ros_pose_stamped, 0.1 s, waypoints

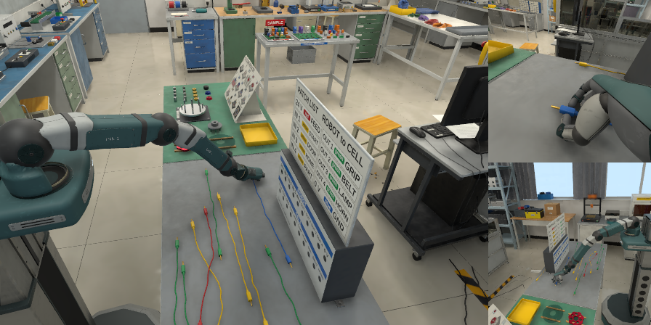R 723 336 -3, 11 54 -84, 98 -21 0, 9, tips 18 29 107, 18 62 108, 6 45 63. Base. Camera 354 -718 889, 24 78 -58, 96 -29 1
pose: {position: {x: 0.7233, y: 0.3356, z: -0.0028}, orientation: {x: -0.745, y: -0.603, z: -0.220, w: 0.181}}
gripper: {position: 0.0090}
thumb: {thumb_x: 0.0176, thumb_y: 0.0294, thumb_z: 0.1065}
index: {index_x: 0.0178, index_y: 0.0622, index_z: 0.1078}
middle: {middle_x: 0.0064, middle_y: 0.0446, middle_z: 0.0635}
base: {forward: 0.0000, left: 0.0000, turn_left: 0.000}

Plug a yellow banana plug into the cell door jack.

pose: {position: {x: 0.7233, y: 0.3352, z: -0.0034}, orientation: {x: -0.745, y: -0.603, z: -0.220, w: 0.181}}
gripper: {position: 0.0161}
thumb: {thumb_x: 0.0168, thumb_y: 0.0236, thumb_z: 0.1066}
index: {index_x: 0.0165, index_y: 0.0683, index_z: 0.1080}
middle: {middle_x: 0.0064, middle_y: 0.0429, middle_z: 0.0698}
base: {forward: -0.0004, left: 0.0000, turn_left: 0.001}
